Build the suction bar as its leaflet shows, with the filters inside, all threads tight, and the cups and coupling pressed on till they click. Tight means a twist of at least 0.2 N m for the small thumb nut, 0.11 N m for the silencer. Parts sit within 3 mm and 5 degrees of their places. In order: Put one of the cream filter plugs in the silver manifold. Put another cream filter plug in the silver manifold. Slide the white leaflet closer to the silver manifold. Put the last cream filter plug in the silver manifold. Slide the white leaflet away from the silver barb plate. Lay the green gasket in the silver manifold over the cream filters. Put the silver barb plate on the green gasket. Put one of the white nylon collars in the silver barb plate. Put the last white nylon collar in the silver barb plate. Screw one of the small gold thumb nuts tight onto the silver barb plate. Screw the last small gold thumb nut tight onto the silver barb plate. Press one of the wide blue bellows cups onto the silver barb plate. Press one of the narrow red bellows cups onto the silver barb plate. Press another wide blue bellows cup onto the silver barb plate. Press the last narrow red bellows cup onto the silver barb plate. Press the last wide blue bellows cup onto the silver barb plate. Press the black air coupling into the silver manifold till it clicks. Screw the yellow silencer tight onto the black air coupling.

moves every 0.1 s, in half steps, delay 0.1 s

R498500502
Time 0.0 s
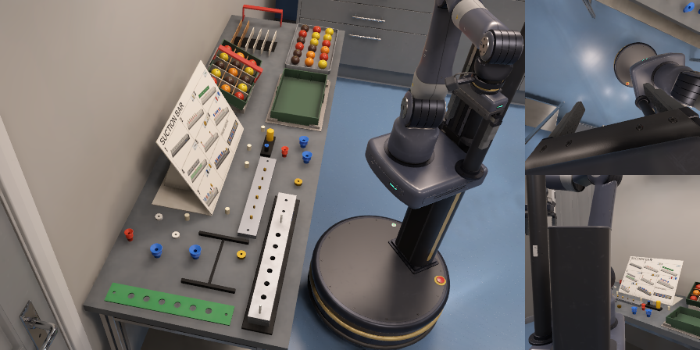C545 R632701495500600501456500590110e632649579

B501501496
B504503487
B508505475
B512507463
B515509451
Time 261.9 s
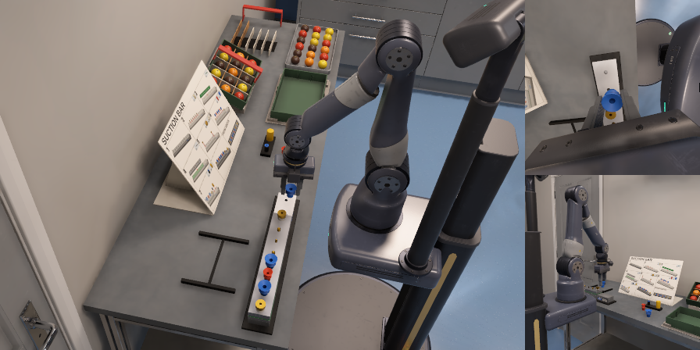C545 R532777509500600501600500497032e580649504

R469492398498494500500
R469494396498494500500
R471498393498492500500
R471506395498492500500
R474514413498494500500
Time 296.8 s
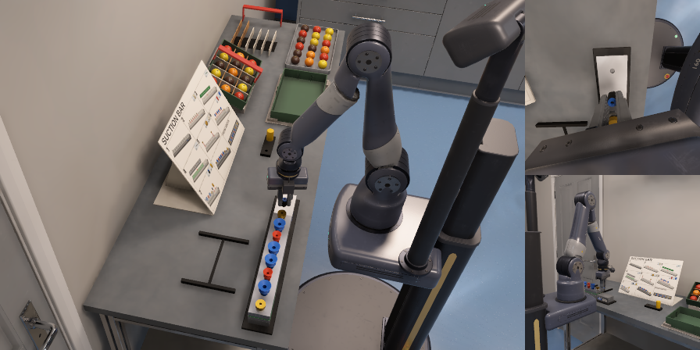C545 R529788510500600500600500506015e565653506

hold
hold
hold
R500500502
hold
R500500502
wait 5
R501504494
R502510489
R501516492
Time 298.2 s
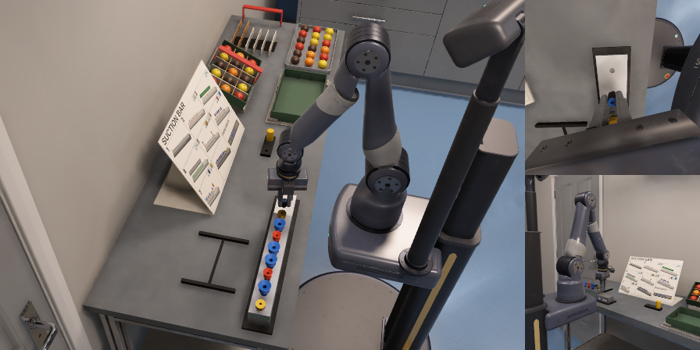C545 R529789510500600500600500506015e564653506

R499518496
R500518500
R502516502
R500518500
R500520500
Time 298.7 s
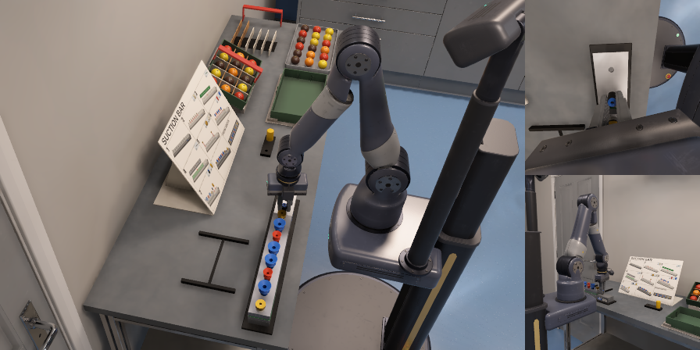C545 R529793509500600500600500506015e559655506

R500516500
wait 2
R500504500
R500498500
R500496500
hold
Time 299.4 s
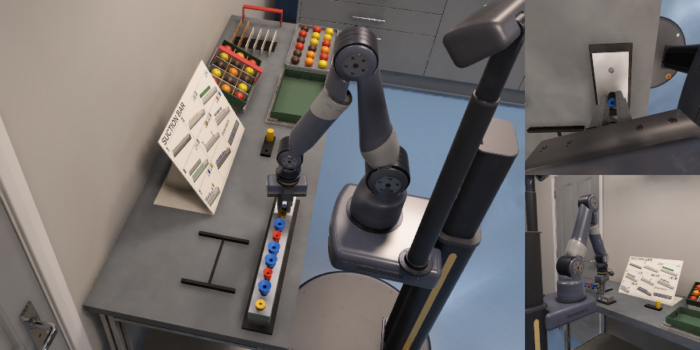C545 R529794509500600500600500506015e558656506

hold
R500496500498500500530
hold
hold
hold
hold
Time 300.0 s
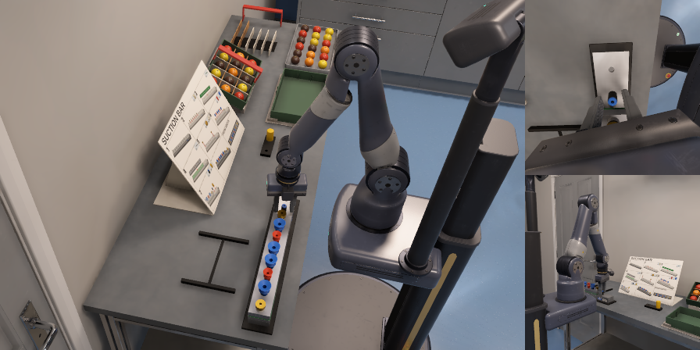C545 R529793509500600499600500506039e559655506

hold
R502490502
R502474502
R501462508500492500500
R499456518502480500500
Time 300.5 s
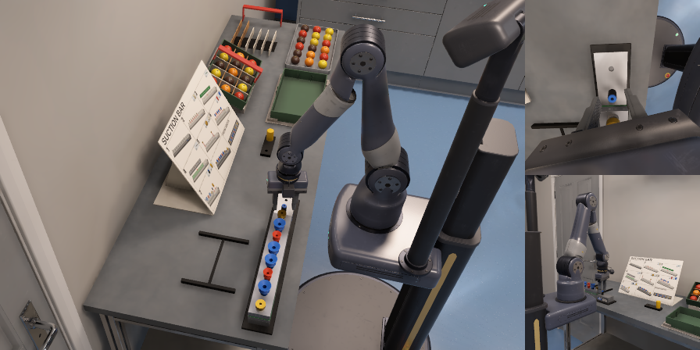C545 R529789509500600499600500507045e562654506

R497456545502464500500
R494462578500446500500
R490470601500436500500
R489478609500432500500
R491486609502432500500
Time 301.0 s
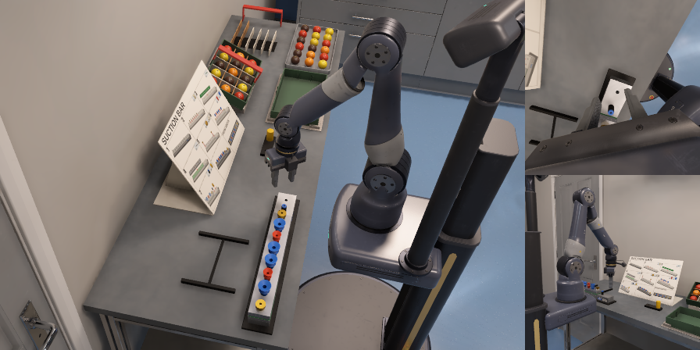C545 R527779527500600499587501550045e572651509

R492490611502430500500
R490494611502430500500
R490498611502432500500
R489500609502432500500
R490504611502430500500
